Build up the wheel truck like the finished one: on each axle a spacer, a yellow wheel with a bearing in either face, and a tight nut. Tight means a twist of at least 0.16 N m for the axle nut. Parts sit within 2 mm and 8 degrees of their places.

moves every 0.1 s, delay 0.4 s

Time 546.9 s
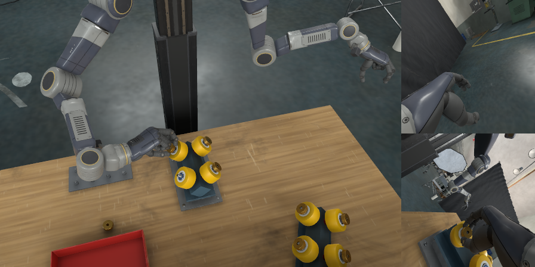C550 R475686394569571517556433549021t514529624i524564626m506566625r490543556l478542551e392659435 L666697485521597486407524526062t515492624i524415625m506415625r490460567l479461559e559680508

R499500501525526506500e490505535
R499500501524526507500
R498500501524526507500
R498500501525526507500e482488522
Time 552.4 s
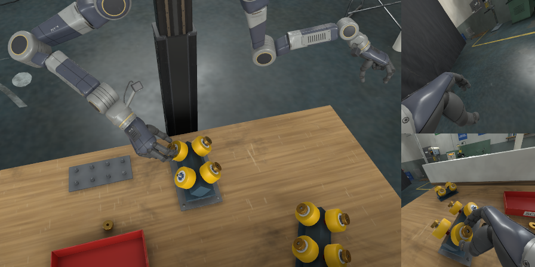C550 R475686395568571518532493406038t515520625i524573625m506573625r490540566l479539560e367637453 L666697485521597486407524526062t515492624i524415625m506415625r490460567l479461559e559680507

R500500501487486497500
R500500501481480495500
R500500501476475494500
R499500500472471493500
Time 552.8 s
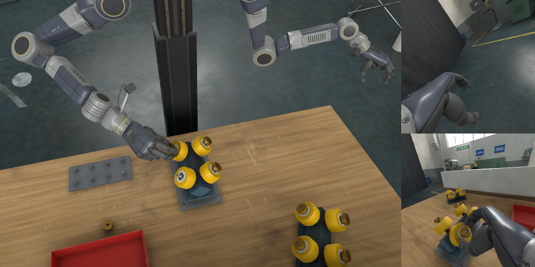C550 R475686395568571517545478413038t515520625i524573625m506573625r490540566l479539560e370646459 L666697485521597486407524526062t515492624i524415625m506415625r490460567l479461559e559680507

R499500500469468492500
R500501501468467492500
R500501502468467492500
R499500501468466492500e511488453
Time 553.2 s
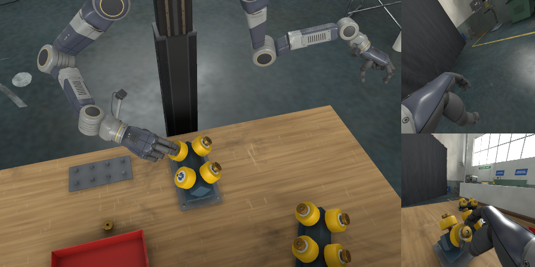C550 R475686395568571517564454439038t515520625i524573625m506573625r490540566l479539560e381661464 L666697485521597486407524526062t515492624i524415625m506415625r490460567l479461559e559680507

R499499501467466492500
R500499501467467491500e512480454
R500500501468467492500e511475456
R499499500468467492500
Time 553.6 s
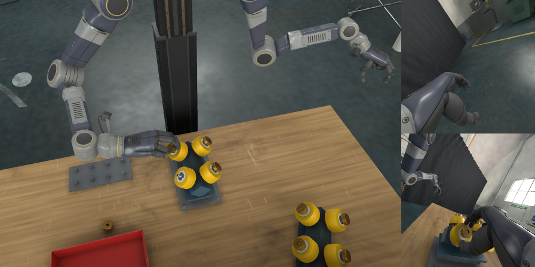C550 R475687394569571517570429512038t515520625i524573625m506573625r490540566l479539560e390663444 L666697485521597486407524526062t515492624i524415625m506415625r490460567l479461559e559680507

R499499500468467492500e515478467
R500500500471470493500
R500500501475474494500
R500499501482481495500
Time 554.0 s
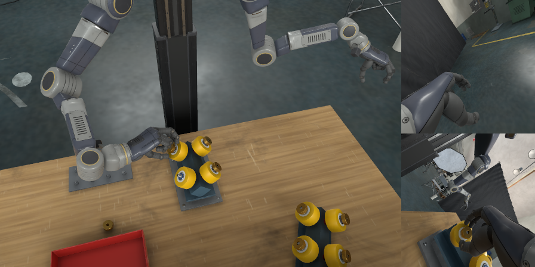C550 R475687394569571517538445574038t515520625i524573625m506573625r490540566l479539560e396654426 L666697485521597486407524526062t515492624i524415625m506415625r490460567l479461559e559680507

R500499501488487497500e502490491
R499500501493494499500
R499499500498498500500
hold
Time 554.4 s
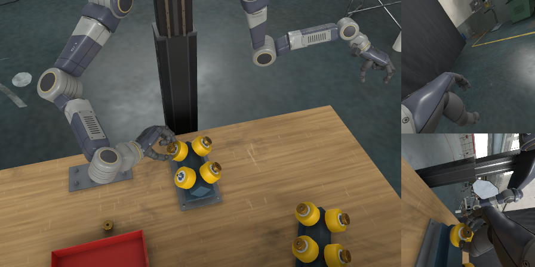C550 R475686394569570518496479598038t515520625i524573625m506573625r490540566l479539560e400647418 L666697485521597486407524526062t515492624i524415625m506415625r490460567l479461559e559680507

Rt500503500i500498500m500498500
Rt500506500i500495500m500495500
hold
Rt500505500i500495500m500495500
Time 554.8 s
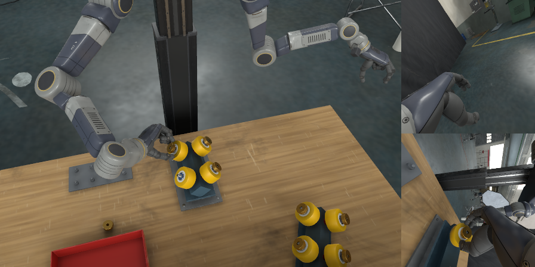C550 R475686394568571518487488598038t515520625i524573625m506573625r490540566l479539560e400646416 L666697485521597486407524526062t515492624i524415625m506415625r490460567l479461559e559680508

R499500501t499505500i500495500m500495500
Rt499505500i500495500
Rt500500499i500498500m500501500
R499500501502503500500t501506498i500498499m500498499l500500499
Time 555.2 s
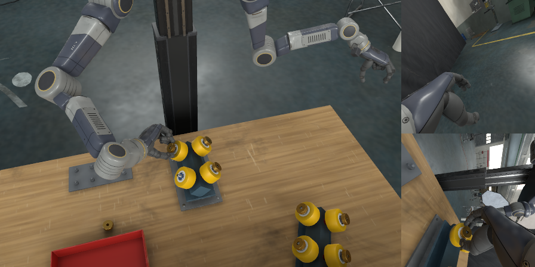C550 R476686394568571518487487598028t516526625i524569625m506569625r490540566l479539560e400646416 L666697485521597486407524526062t515492624i524415625m506415625r490460567l479461559e559680508

R500500501505506501500t501513496i499495498m500494498r500500497l500500498
R499500501511511503500t501514497l501500497
R499500501516516504500t501512497r500500497
R499499501512513503500r500500497l501501497
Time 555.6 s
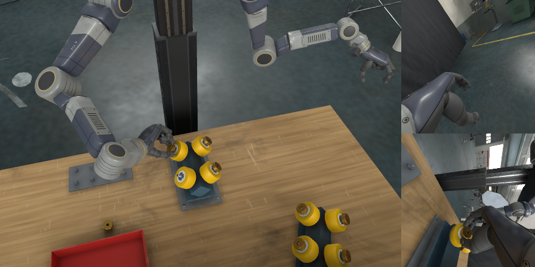C550 R475686394568571518488487598025t515527625i524566626m506567625r490540566l479539560e400646417 L666697485521597486407524526062t515492624i524415625m506415625r490460567l479461559e559680508

Rt502511497r500500497
Rt503512497i499495499m499494498r500500497l500500498
Rr500500497l500500498
R499499501500501500500
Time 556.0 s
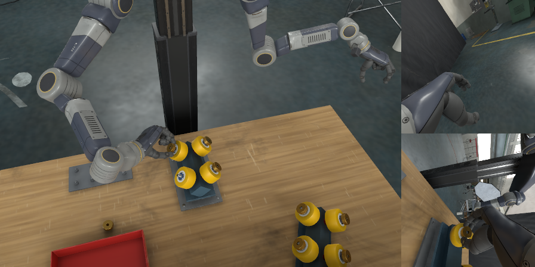C550 R475686394569570518507469595022t514529624i524566625m507567625r490540563l479539557e399649420 L666697485521597486407524526062t515492624i524415625m506415625r490460567l479461559e559680508

R499500501508509502500r500501497l500501498e497503505
R499500501519519505500
R499500502524525506500
R499500502525526506500t501511497r499501499l500501499e487516525
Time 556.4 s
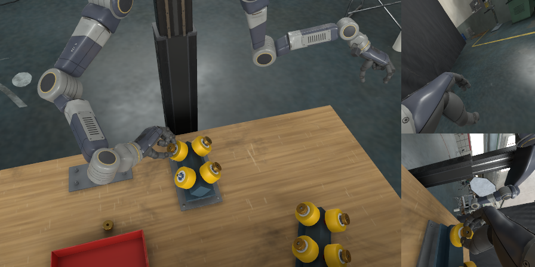C550 R475686394569571518509468594022t515529624i524566625m506566625r490540560l479539554e399650420 L666697485521597486407524526062t515492624i524415625m506415625r490460567l479461559e559680508

R499499502525526506500t501512497
R499499501525526506500t502514496i499494498m500493497r499501499l500501499
R499499501525526506500i499493498r500502499e488513533
R499499501525526506500
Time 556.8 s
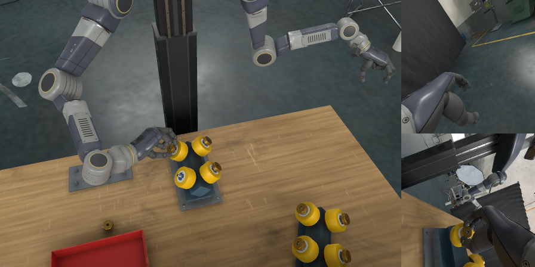C550 R475687394568571518533448579022t515529624i524566625m506566625r491540557l479540552e396654426 L666697485521597486407524526062t515492624i524415625m506415625r490460567l479461559e559680508

R499500501525526506500t502515495
R499500501524526507500t502516495i499493498m500493497e490507536
R499500501524526507500i499492498m500492497
R499500501525526506500e488499531
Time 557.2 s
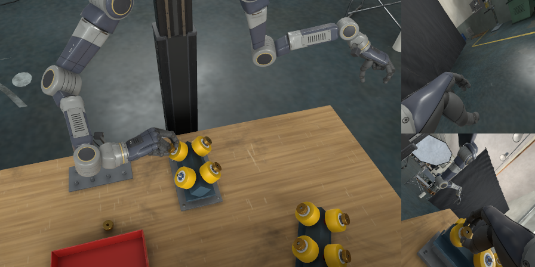C550 R475687394569571518565430529021t515529624i524565625m506566625r490542556l478542551e389662443 L666697485521597486407524526062t515492624i524415625m506415625r490460567l479461559e559680508

R499500501525526506500t501513496i499493498m500493497
R500499501525526507500t501510498i499495499m500495499
R500499501525525506500t501511497i498494498m500494498e477478510
R499500501524525506500t501513497m500493498
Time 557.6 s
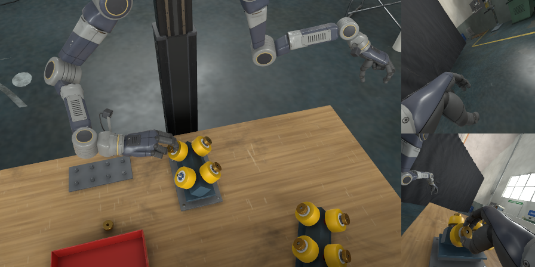C550 R475687395568571517573436474021t515530624i524566625m506566625r490543556l478542551e385663458 L666697485521597486407524526062t515492624i524415625m506415625r490460567l479461559e559680507

R499500501518519505500t502515496i498493498
R499500501511512503500i499492498m500492497
R499500500507508502500i499491498
R499500500506507502500
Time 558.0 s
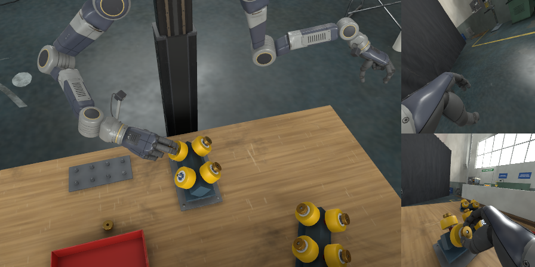C550 R475686395568571518558462427022t515529624i524566625m506566625r490543556l478542551e375654463 L666697485521597486407524526062t515492624i524415625m506415625r490460567l479461559e559680507

R499500501506506502500
R499500501507506501500i498492498e492466475
R499500500507507501500t501514496e494464472
R500500501507507502500t501515496e498474480
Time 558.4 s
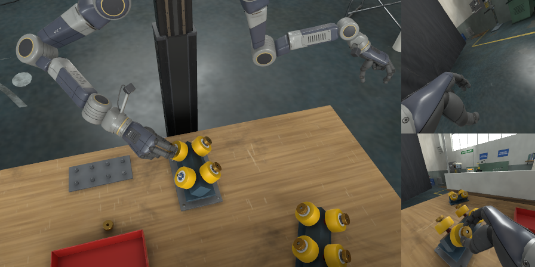C550 R475686395568571517544478413021t516530624i524566625m506566625r490543556l478542551e369643457 L666697485521597486407524526062t515492624i524415625m506415625r490460567l479461559e559680507

R500499502509509502500
R500500502512512503500
R500500501514515504500
R500500501517517504500
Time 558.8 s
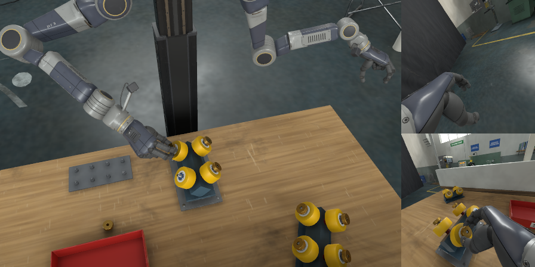C550 R475686395568571517536489407021t516529624i523566625m506566625r490543556l478542551e367629447 L666697485521597486407524526062t515492624i524415625m506415625r490460567l479461559e559680507

R500500500521522505500
R500500500524525507500
R500500500525526507500e521518475
R500501501525525506500
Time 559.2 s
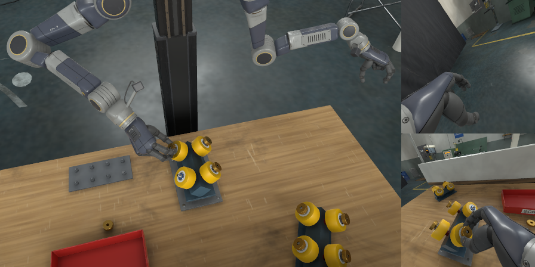C550 R476686395568571518517508402021t515530624i523566625m506566625r490543556l478542551e372646456 L665697485521597486407524526062t515492624i524415625m506415625r490460567l479461559e559679507

R499501501522523506500
R499500501518519505500
R499500501513513504500
R499501502508507502500
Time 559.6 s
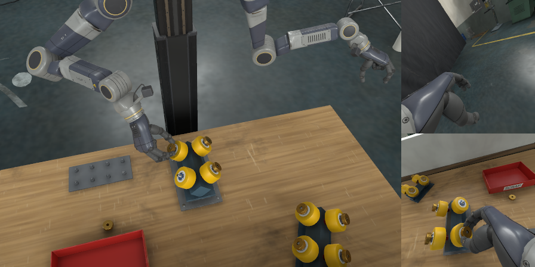C550 R476686395568571517479542411021t515529624i523565625m506566625r490543556l478542551e381655448 L666697485521597486407524526062t515492624i524415625m506415625r490460567l479461559e559680507

R498501502504503501500
hold
R499500501
Re498498498
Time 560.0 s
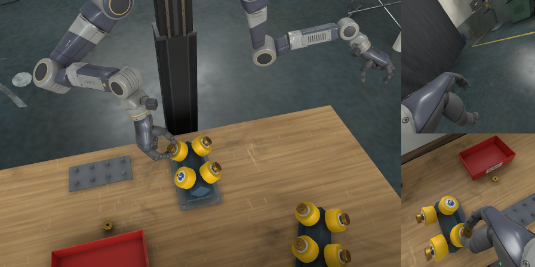C550 R476686395568571517456558432021t515529624i523565625m506566625r490543556l478542551e386656440 L666697485521597486407524526062t515492624i524415625m506415625r490460567l479461559e559679507

hold
hold
Rt500514496i499493498m500494498
Rt500506498i500497499m500498499
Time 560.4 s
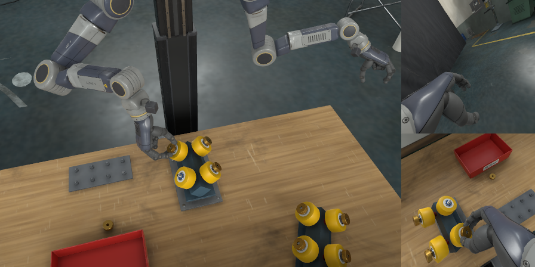C550 R476686395568571518455560434021t516529624i523565625m506565625r490543556l478542551e386656439 L666697485521597486407524526062t515492624i524415625m506415625r490460567l479461559e559680507

Rt500499500i500501500m500501500
Rt500498500i500502500m500502500
Rt500497500i499503500m500503500
Rt500497500i500504500m500504500
Rt500493500i500506500m500505500r500500503l500499501
Rt500495500i500504500r500499504l500498505
Ri500502500r500498507l500499504
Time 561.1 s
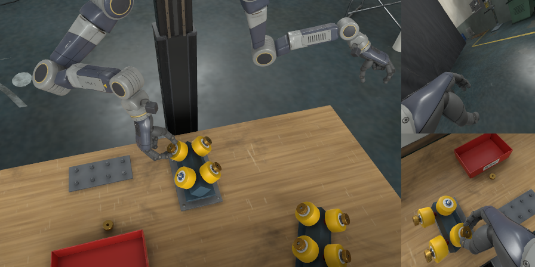C550 R476686395568571518455560434025t516527625i523567625m506567625r490543556l478542551e386656439 L666697485521597486407524526062t515492624i524415625m506415625r490460567l479461559e559680507

Rt499499500l500499503
Rr500501503l500500502
R499500501497497499500r500500502
R499500501493493498500r500500502l501500502
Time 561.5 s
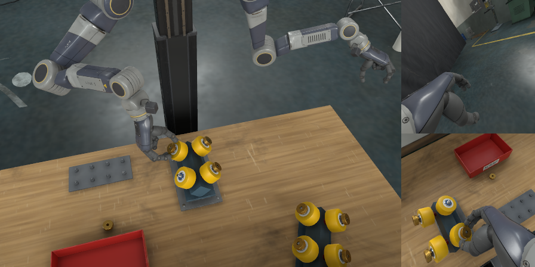C550 R476686395568571518455560434037t516521625i523573625m506572625r490542560l478540555e386656439 L666697485521597486407524526062t515492624i524415625m506415625r490460567l479461559e559680507

R499500502487486496500m500501501r500499503
R499499502480480495500r500499501l501500502e483498529
R499499501474474493500r500499501
R499499501471469492500e475485533
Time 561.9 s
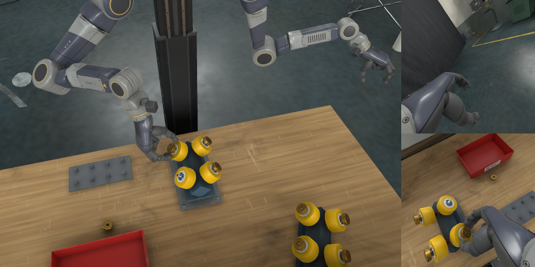C550 R476686395568571518458558430037t515520625i523573625m506572625r490541564l478540557e386656440 L666697485521597486407524526062t515492624i524415625m506415625r490460567l479461559e559680507

R499500501472470492500l500499501
R499500501474473493500e476465503
R499500501477477493500
R498500500483484495500
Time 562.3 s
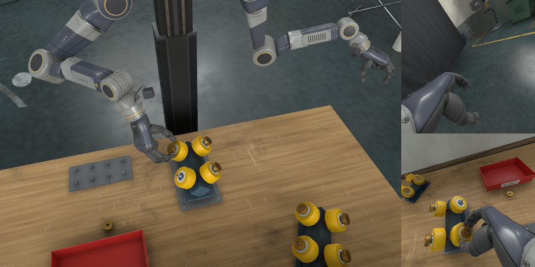C550 R476686395568571518497527404038t515520625i523573625m506573626r490540566l479540559e376653455 L666697485521597486407524526062t515492624i524415625m506415625r490460567l479461559e559680507

R498500499489490497500e493470481
R498500499491492498500
R498500500491492498500
R500499501491491498500
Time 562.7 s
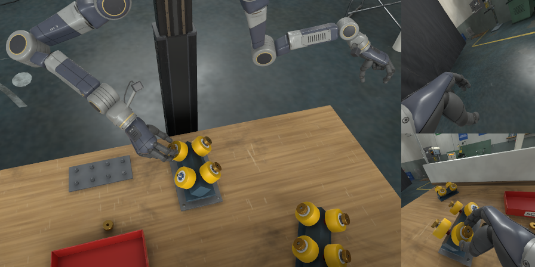C550 R475686395568571518532493405038t515520625i523573625m506573626r490540566l479539559e367635451 L666697485521597486407524526062t515492624i524415625m506415625r490460567l479461559e559680507

R500499501491490498500
R499499501491490497500
R499500501486485496500
R500500500479478495500e526536511
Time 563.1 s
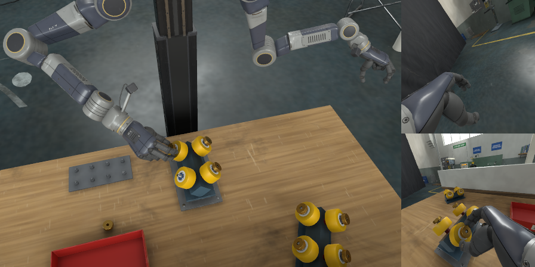C550 R475687395568571517543480412038t515520625i523573625m506573626r490540566l479539559e369642456 L666697485521597486407524526062t515492624i524415625m506415625r490460567l479461559e559680507

R500500501474473493500
R499501501471470493500e524521484
R499501501470470493500
R500500501473472493500e513502468
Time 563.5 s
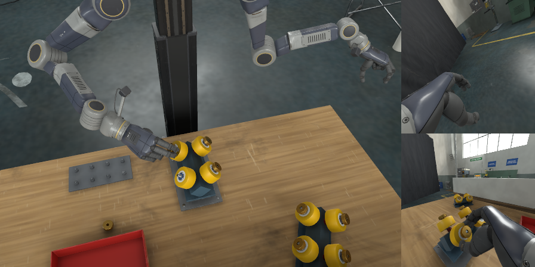C550 R475687395568571518557463427038t515520625i523573625m506573626r490540566l479539559e375654463 L666697485521597486407524526062t515492624i524415625m506415625r490460567l479461559e559680507

R500500502478477494500
R499499501484484496500
R499499501491490498500
R499500501496496499500
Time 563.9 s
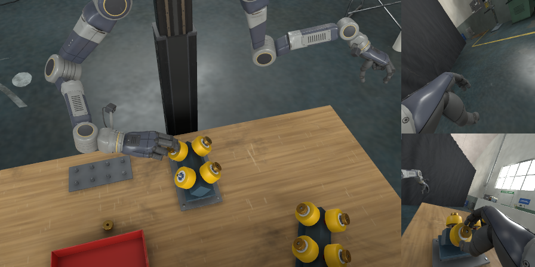C550 R475687394568571517573433486038t515520625i523573625m506573626r490540566l479539559e387664454 L666697485521597486407524526062t515492624i524415625m506415625r490460567l479461559e559680507

R499500501
hold
Rt500506500i500496500m500494500
hold
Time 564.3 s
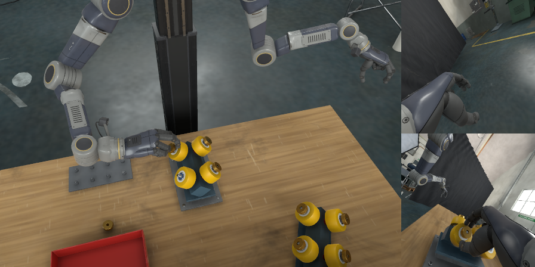C550 R475687394569571517570429509038t515520625i523573625m506573626r490540566l479539559e389663447 L666697485521597486407524526062t515492624i524415625m506415625r490460567l479461559e559680507

Rt500506500i500496500m500494500
Rt500505500i500496500m500494500
Rt500505500i500496500m500499499
Rt500505500i500496500
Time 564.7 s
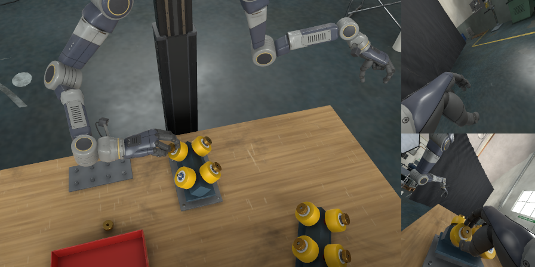C550 R475687394569571517570429509033t515523625i523571625m506571626r490540566l479539559e389663448 L666697485521597486407524526062t515492624i524415625m506415625r490460567l479461559e559680507

R499500501501501500500t500504499i500499500m500496499
R500500501504504501500t502517495i499492498m500488497r500501498l500501498
R500499501508508502500t503526490i498487496m499484494r500500497l501500497
R499499501514514504500e493501518
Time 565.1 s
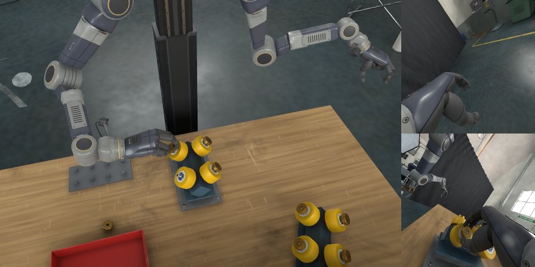C550 R475687394569571517570429509024t515528625i523567626m506568626r490540566l479539559e389663448 L666697485521597486407524526062t515492624i524415625m506415625r490460567l479461559e559680507

R499500501518519505500t503527490i499487496m499484494r500500497l501501497
R499499501519520505500r500500497l501500497e490499524
R499499501519520505500
R499500501519520505500t503528489m500484493r500500497l500500498
